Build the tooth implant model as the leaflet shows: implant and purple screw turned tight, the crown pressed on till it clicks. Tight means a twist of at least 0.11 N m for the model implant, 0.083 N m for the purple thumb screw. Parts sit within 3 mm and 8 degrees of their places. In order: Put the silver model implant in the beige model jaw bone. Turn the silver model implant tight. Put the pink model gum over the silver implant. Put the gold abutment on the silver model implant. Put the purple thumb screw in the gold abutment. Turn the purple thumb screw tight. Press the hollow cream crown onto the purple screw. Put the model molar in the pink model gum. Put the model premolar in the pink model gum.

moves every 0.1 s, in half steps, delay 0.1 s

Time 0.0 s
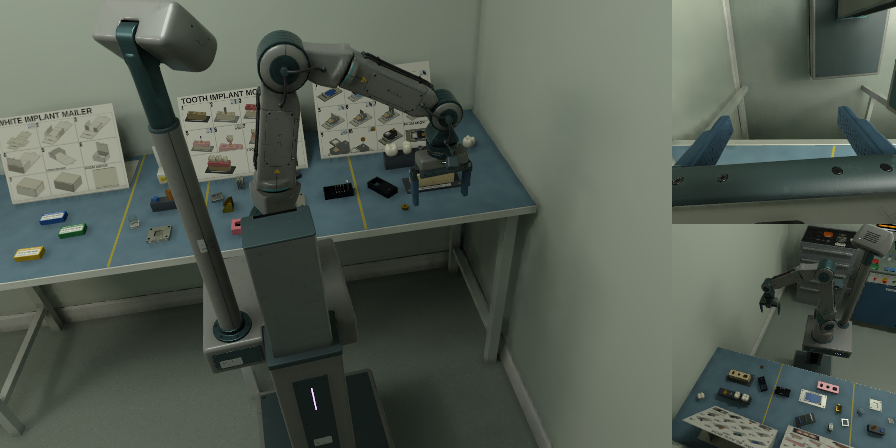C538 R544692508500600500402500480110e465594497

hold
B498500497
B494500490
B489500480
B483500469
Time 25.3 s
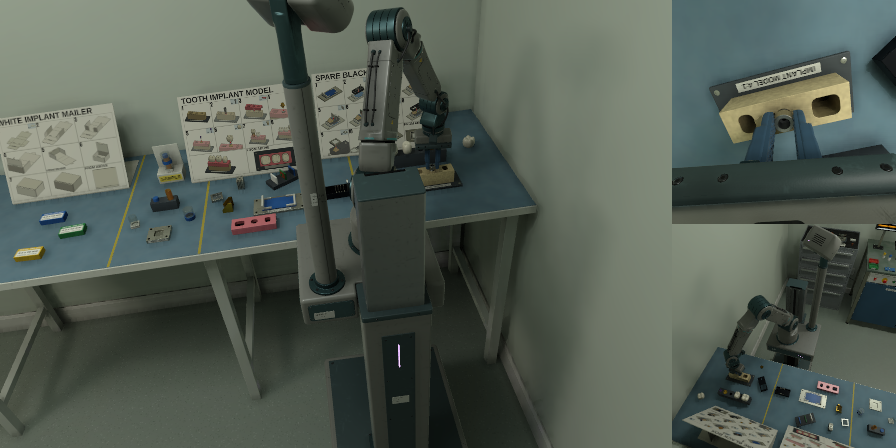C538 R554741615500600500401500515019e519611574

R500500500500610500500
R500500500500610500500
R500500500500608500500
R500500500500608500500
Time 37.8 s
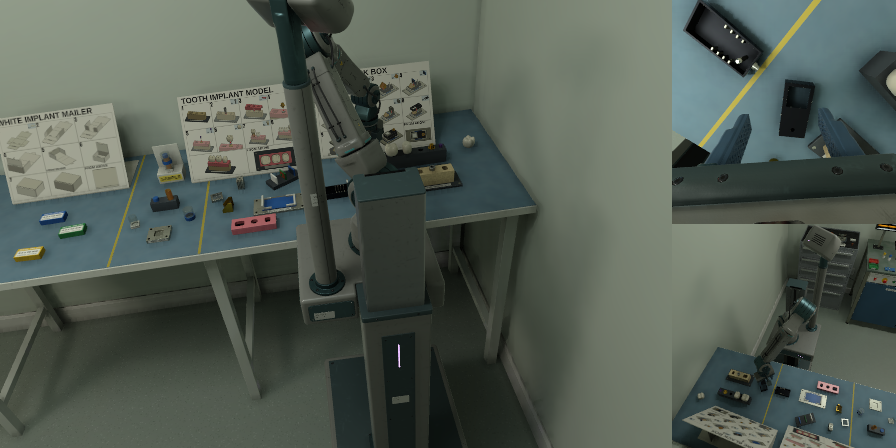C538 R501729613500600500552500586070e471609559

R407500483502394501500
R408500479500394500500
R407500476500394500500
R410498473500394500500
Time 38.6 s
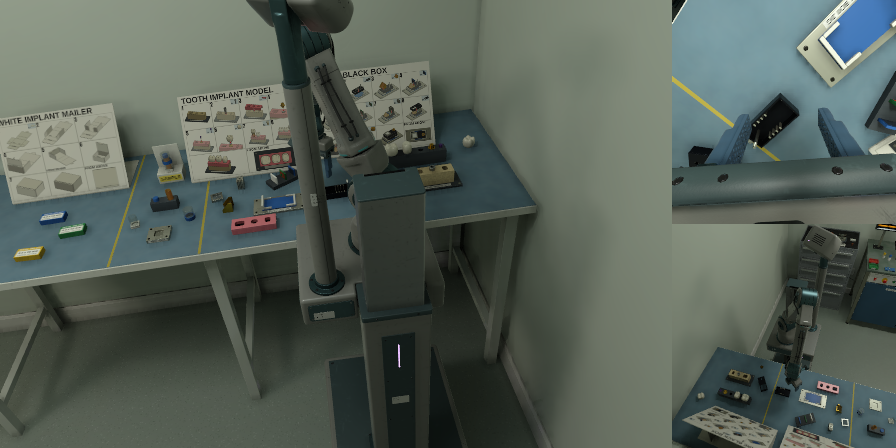C538 R460729602500600500411500545070e472603546

R418498456502394501500
R417500453500392500500
R418500452500392500500
R417500450500394500500
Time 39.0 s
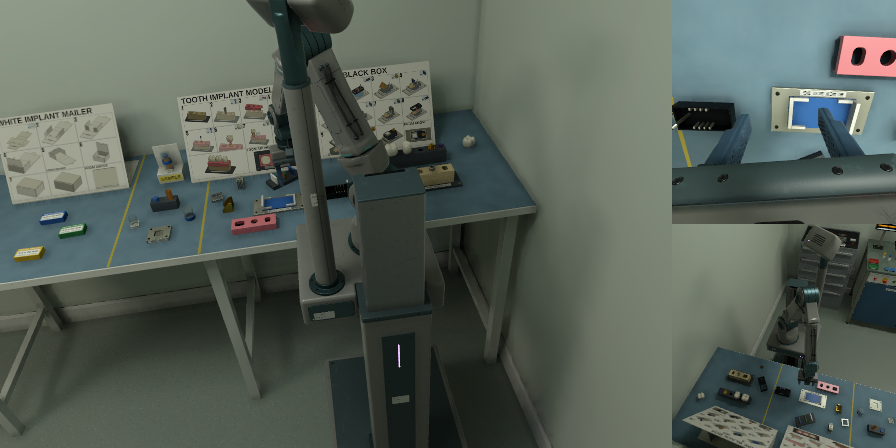C538 R442729592500600500406501465070e472602543

R418500452500394500500
R418504452500394500500
R419508454500396500500
R425524457500404500500
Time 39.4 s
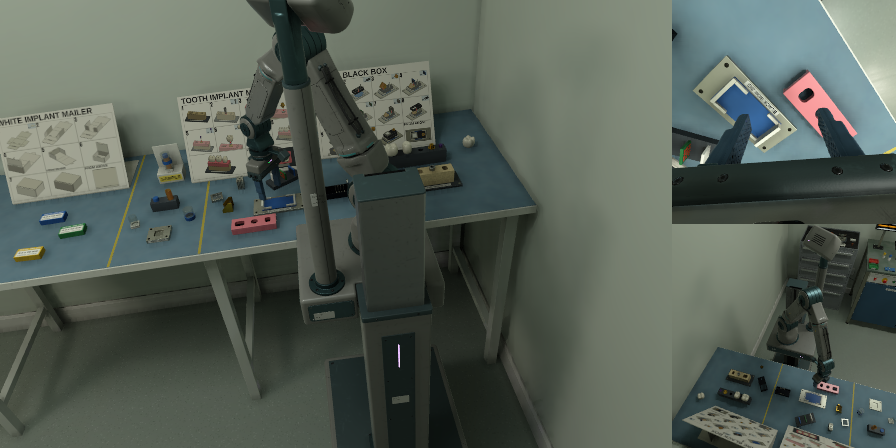C538 R424730581500600500461501408070e469603542

R434544461500418500500
R457560477499448502500e448534521
R482566491499478502500
R497552498500494500500
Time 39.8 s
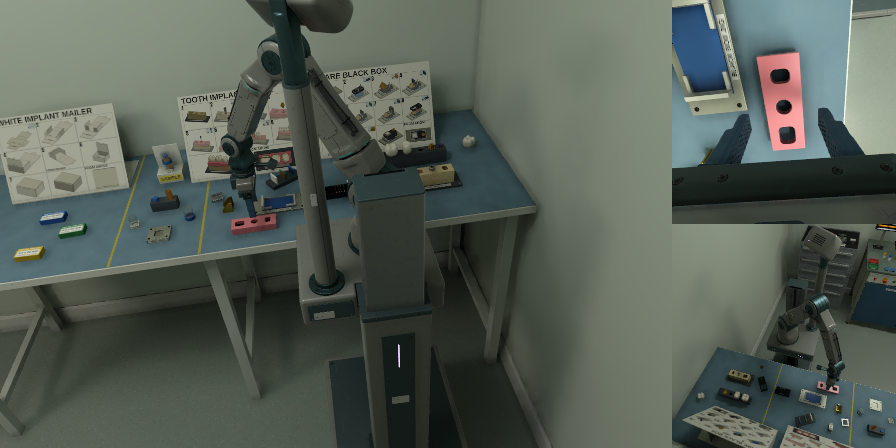C538 R412740574500600500511500401070e459609546

R500532500
hold
R502502501
hold
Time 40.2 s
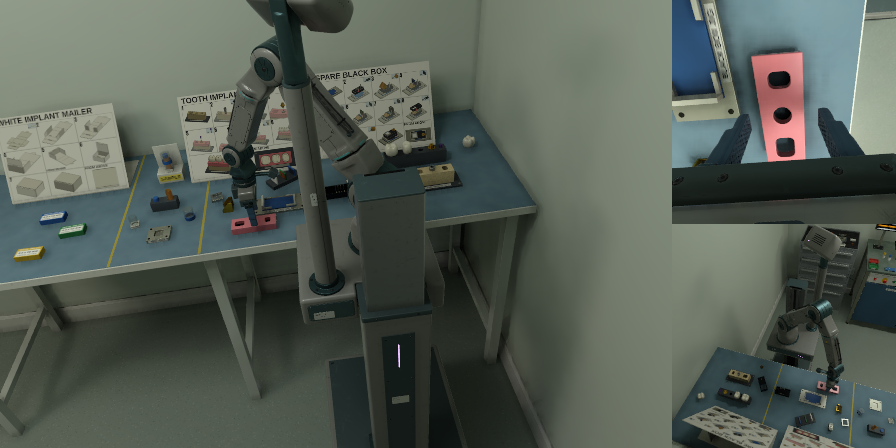C538 R411746574500600500512500401070e454613548

hold
R494506501
R490512503
R492518504
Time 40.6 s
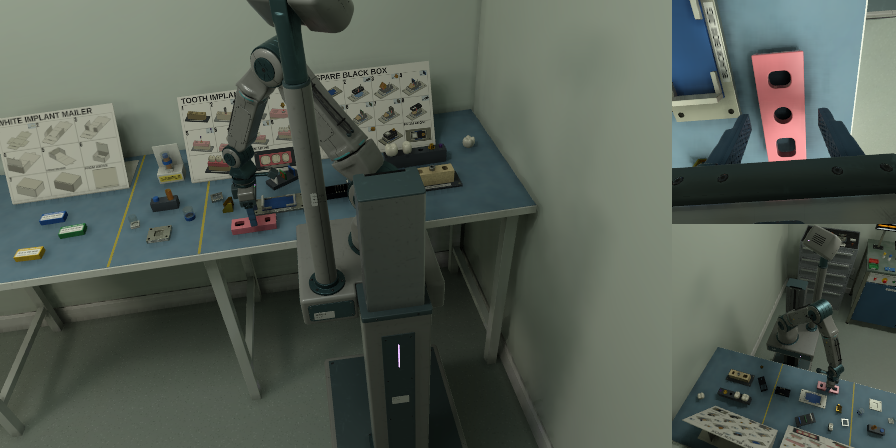C538 R411747574500600500512500401070e453614548

R496522502
R500524500
R500520500
R500514500
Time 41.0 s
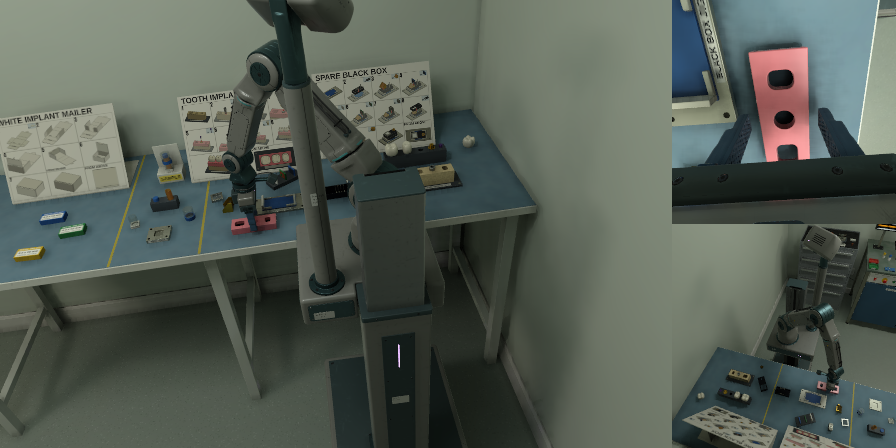C538 R410752574500600500512500401070e450617550

R500510500
R500508500
R500504500
hold
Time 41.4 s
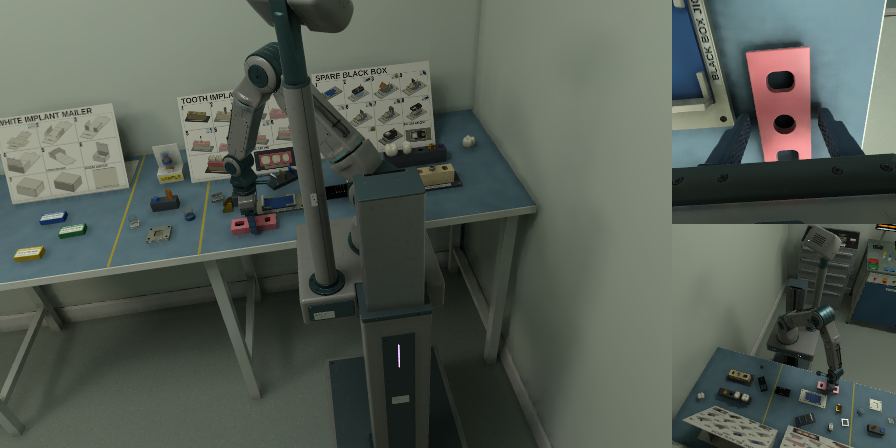C538 R410754574500600500512500401070e449619551

R503500500500500500472
hold
hold
hold
